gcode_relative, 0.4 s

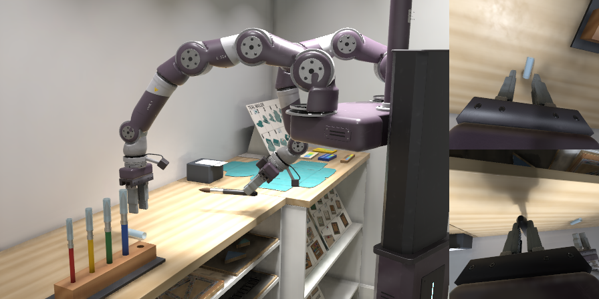R 394 94 942, 54 45 -71, -64 77 0, 16. L 453 477 948, -4 -1 -100, -35 94 0, 34. Base. Camera -740 1174 1396, 74 -64 -20, -65 -76 0

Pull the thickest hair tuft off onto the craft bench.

T1 G91 G1 X0.0 Y0.0 Z0.0 A0.0 B0.0 C0.0 S0.0
T2 G91 G1 X12.8 Y-68.1 Z16.5 A0.1 B-0.8 C4.8 S34.3
